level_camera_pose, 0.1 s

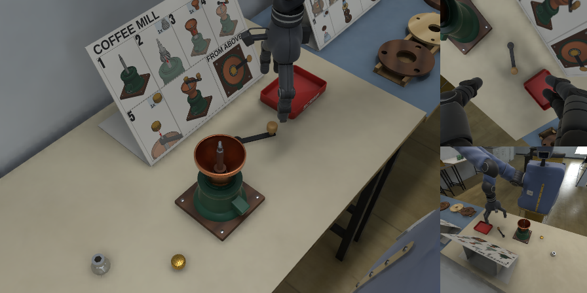R 124 715 761, -1 100 0, -9 0 100, 125, tips 0 -75 177, 15 73 178, -15 73 178. Camera 873, 0 77 64, 100 0 0
R531679440499600500491500600125t500500500i500500500m500500500

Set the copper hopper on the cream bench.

R531671440500600500506500600126
